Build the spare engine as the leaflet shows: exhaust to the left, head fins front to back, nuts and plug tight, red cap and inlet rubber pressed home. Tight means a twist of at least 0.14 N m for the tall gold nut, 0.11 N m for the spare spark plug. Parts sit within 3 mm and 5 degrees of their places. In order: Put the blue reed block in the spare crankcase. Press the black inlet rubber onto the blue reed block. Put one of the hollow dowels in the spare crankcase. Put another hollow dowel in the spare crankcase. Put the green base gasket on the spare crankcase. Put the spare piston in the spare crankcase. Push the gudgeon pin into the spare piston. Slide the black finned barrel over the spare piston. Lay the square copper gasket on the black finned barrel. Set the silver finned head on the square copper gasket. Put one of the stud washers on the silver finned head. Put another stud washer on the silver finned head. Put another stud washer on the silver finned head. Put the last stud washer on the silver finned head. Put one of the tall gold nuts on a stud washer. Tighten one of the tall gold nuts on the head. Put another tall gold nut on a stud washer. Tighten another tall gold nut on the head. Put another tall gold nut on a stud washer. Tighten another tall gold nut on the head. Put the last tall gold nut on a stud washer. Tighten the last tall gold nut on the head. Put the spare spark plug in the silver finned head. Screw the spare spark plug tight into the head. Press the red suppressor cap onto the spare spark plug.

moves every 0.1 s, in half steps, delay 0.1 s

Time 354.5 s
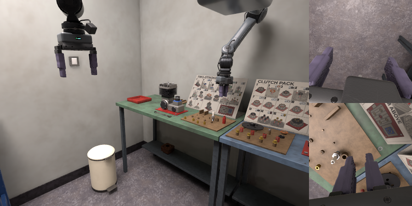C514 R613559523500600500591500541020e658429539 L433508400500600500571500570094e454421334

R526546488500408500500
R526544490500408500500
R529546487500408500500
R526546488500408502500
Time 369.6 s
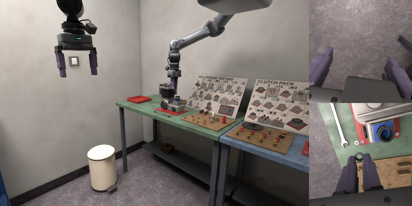C514 R531543554500600500575500566014e598444551 L433508400500600500571500570094e454421334

R455450582500496500500
R452472591500496498500
R450486591
R453494585502498500500e406474479
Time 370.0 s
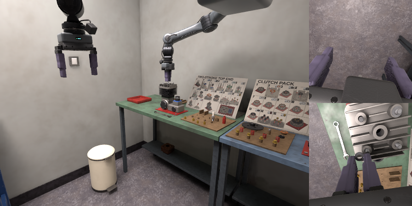C514 R521535573500600499574500568014e583438550 L433508400500600500571500570094e454421334

R472504558
R490510525502498500500
R502514502
hold
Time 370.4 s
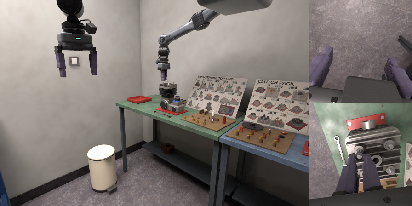C514 R517537581500600500573500569014e573437547 L433508400500600500571500570094e454421334

hold
hold
R500508500
R500516500
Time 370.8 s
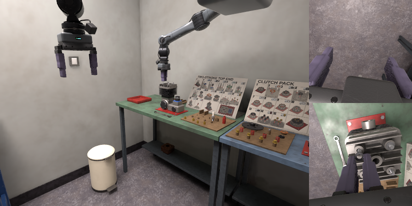C514 R517537581500600500573500569014e573437546 L433508400500600500571500570094e454421334

R500514500
R498510500
R500508500
R500508498
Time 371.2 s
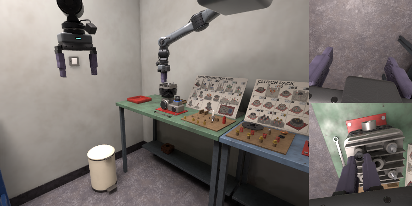C514 R517540581500600500573500569014e572438545 L433508400500600500571500570094e454421334

hold
hold
hold
R502506500
R500512500500500500515
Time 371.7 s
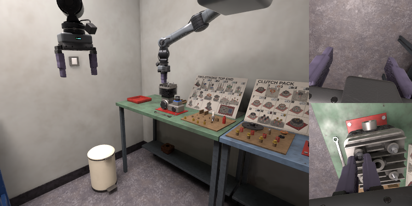C514 R517541581500600500573500569014e572439545 L433508400500600500571500570094e454421334

R500508500500500500506
hold
hold
hold
